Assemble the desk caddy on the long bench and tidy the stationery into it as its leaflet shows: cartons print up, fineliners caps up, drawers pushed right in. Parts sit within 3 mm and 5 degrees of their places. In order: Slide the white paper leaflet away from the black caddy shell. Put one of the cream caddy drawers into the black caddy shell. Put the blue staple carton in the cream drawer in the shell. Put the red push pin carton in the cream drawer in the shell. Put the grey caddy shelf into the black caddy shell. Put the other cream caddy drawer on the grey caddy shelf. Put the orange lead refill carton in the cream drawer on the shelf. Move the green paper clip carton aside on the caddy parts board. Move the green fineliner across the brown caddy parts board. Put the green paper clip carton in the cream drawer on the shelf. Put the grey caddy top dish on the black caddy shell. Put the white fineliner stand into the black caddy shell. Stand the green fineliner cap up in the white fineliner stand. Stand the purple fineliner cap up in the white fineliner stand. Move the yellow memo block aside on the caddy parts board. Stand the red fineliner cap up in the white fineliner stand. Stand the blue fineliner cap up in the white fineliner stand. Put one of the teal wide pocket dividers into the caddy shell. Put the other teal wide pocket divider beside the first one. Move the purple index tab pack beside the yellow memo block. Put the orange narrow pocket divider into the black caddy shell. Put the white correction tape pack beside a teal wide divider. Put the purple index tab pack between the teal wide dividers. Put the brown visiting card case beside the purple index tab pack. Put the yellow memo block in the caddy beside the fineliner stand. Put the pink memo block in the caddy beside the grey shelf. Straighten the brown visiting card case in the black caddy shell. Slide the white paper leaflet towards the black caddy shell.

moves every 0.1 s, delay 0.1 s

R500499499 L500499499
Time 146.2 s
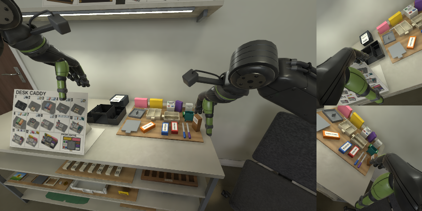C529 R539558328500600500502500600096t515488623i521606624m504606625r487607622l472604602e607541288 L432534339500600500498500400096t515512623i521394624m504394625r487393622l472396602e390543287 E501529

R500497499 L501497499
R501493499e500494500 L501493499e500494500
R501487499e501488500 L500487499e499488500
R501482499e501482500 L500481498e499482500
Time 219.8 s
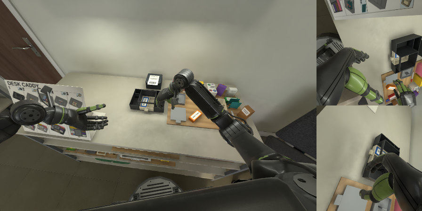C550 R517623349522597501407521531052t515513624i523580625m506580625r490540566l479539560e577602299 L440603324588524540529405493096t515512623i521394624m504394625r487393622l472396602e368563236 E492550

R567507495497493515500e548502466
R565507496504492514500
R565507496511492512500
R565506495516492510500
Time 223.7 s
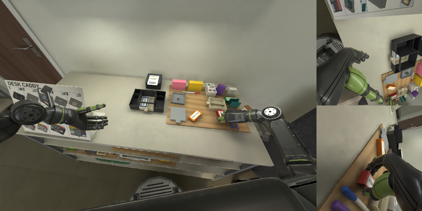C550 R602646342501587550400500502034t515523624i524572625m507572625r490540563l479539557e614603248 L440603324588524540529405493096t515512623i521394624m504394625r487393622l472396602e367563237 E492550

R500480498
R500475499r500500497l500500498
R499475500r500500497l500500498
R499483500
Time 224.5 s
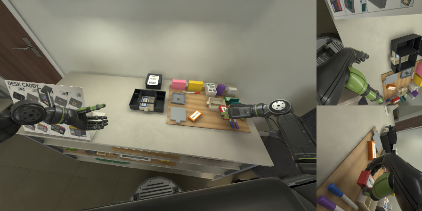C550 R601635342501587550400500502033t515523624i524571626m506571625r491541557l479541552e617599248 L440603324588524540529405493096t515512623i521394624m504394625r487393622l472396602e367563237 E492550

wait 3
R481492499497500501500
R462485499493501502500
R451480499490502502500
R445479498489503503500
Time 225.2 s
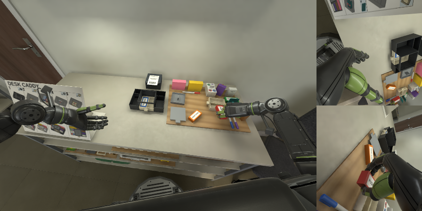C550 R593632342500589545400499502033t515523624i524571626m506571625r490542556l478542552e617599250 L439602325588524540529405493096t515512623i521394624m504394625r487393622l472396602e367563237 E492550

R441482498490503503500
R438486497490502502500
R438490496492501501500
R438494495494501500500
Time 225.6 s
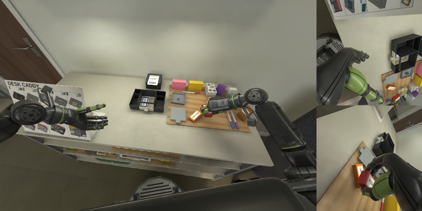C550 R568626341499595530400497507033t515523624i524571626m506571625r490542556l478542552e615599260 L440603324588524540529405493096t515512623i521394624m504394625r487393622l472396602e367563237 E492550

R437497495495501500500t500521495m500490497r500501499l500500499e472517529
R435498496496502500500e465519530
R435499498e462517529
R437499498500501499500e459515527
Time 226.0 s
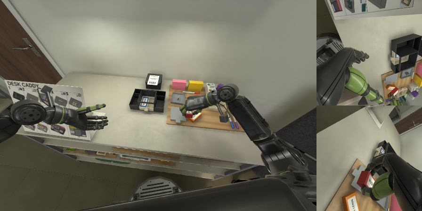C550 R540624339500598522400498509033t514523624i524571626m506571625r490542556l478542551e604605273 L440603324588524540529405493096t515512623i521394624m504394625r487393622l472396602e367563236 E492550

R438500496501501499500
R437501495503501499500
R438501497504501500500
R439500499505501500500t503521494
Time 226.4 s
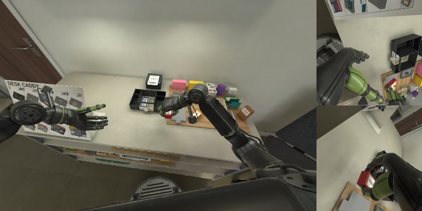C550 R511625338503597523401501511033t513523624i524570626m506571625r490543555l478542551e585611284 L440603324588524540529405493096t515512623i521394624m504394625r487393622l472396602e368563236 E492550

R444503500506501501500
R454507503506501501500
R474515507504501501500
R491520510
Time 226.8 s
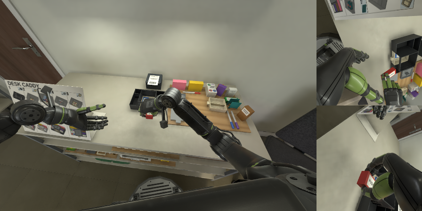C550 R487627339504595530401500512033t514523624i524571626m506571625r490543555l478542551e567614290 L440603324588524540529405493096t515512623i521394624m504394625r487393622l472396602e368563236 E492550

R501515507
R503505502
hold
R501499499
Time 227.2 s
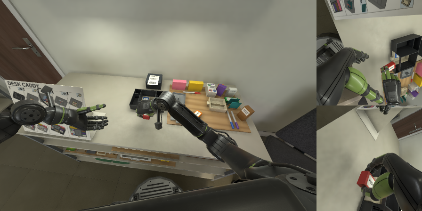C550 R484633342503595531401499513033t514523624i524571626m506571625r490543555l478542551e565615289 L440603324588524540529405493096t515512623i521394624m504394625r487393622l472396602e368563236 E492550

hold
hold
R502499499
R503499499
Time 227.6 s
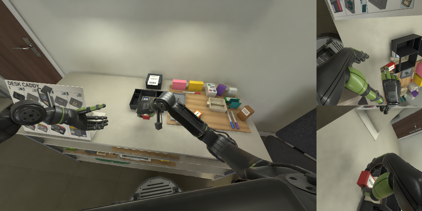C550 R484633342503595531401499513033t514523624i524571626m506571625r490543555l478542551e565615289 L440603324588524540529405493096t515512623i521394624m504394625r487393622l472396602e368563236 E492550

hold
hold
Rt504521495
hold
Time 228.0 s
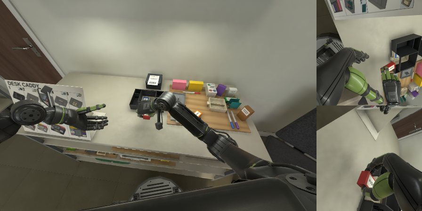C550 R485633342503595531401499513033t514523624i524571626m506571625r490543555l478542551e566615289 L440603324588524540529405493096t515512623i521394624m504394625r487393622l472396602e368563236 E492550

R502499502501500501500
R503501507501501502500e499502498
R504502509501502502500
R502501507
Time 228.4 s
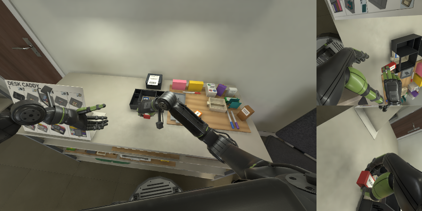C550 R485634344502595532401497514033t516522624i524571626m506571625r490543555l478542551e566615288 L440603324588524540529405493096t515512623i521394624m504394625r487393622l472396602e368563236 E492550

R502500508
R502500510
R502500509
Rt501521495
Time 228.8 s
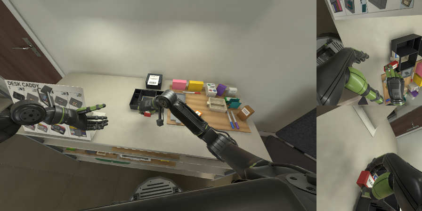C550 R486634348502595533401497515033t516522624i524571626m506571625r490543555l478542551e565615289 L440603324588524540529405493096t515512623i521394624m504394625r487393622l472396602e368563236 E492550

hold
hold
hold
R503501507499499500500
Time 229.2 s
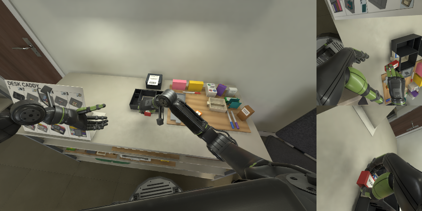C550 R486634349502595533401497515033t515522624i524571626m506571625r490543555l478542551e565614290 L440603324588524540529405493096t515512623i521394624m504394625r487393622l472396602e368563236 E492550

R504502515498499499500
R503501517498499499500
R503501517498499500500
R503502517498499501500
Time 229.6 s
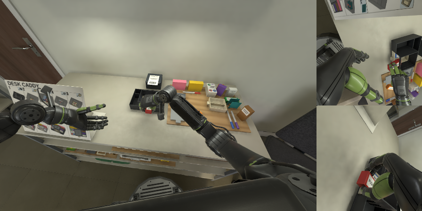C550 R487635355502595530401498513033t515522624i524571626m506571625r490543555l478542551e564612293 L440603324588524540529405493096t515512623i521394624m504394625r487393622l472396602e368563236 E492550

R502501515498500501500
R502500508
hold
hold
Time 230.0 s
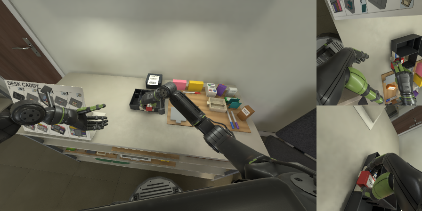C550 R487636360501596528401498513033t515522624i524571626m506571625r490543555l478542551e562609296 L440603324588524540529405493096t515512623i521394624m504394625r487393622l472396602e368563236 E492550

R501499499
Rt501516497i499492498m500492498
Rt500506499i500497499m500497499
Rt500499500i500501500m500501500
Rt500497500i500503500m500503500
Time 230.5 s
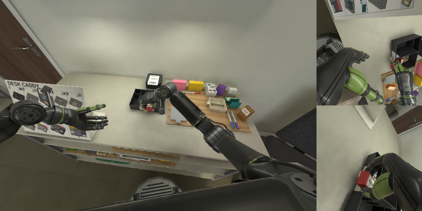C550 R487636360501596528401498513036t515521625i524571625m506571625r490543555l478542551e562609296 L440603324588524540529405493096t515512623i521394624m504394625r487393622l472396602e368563236 E492550

Rt500496500i500505500m500505500
Rt500493500i500509500m500508500r500499504l501499504
Ri500506500m500506500l500499503
Rt500497500r500498507l501498506
